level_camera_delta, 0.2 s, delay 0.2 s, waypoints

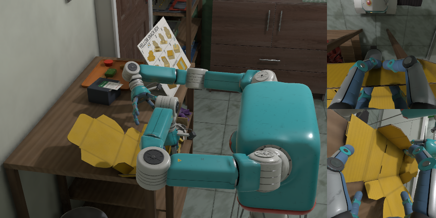R -79 879 1458, 35 54 -76, -61 -49 -63, 119, tips 0 -66 123, 65 0 123, 0 66 123, -66 0 123. L -2 911 1211, 0 100 0, 55 0 -84, 5, tips 0 12 117, 8 0 122, 0 -7 122, -6 0 121. Base. Camera 953, -1 51 86, 100 2 0

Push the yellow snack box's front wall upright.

R500500500500500500499i500500500m500500500r500500500 L501501500500499500495t500495497i470500476m500528477r525500480 B500500500
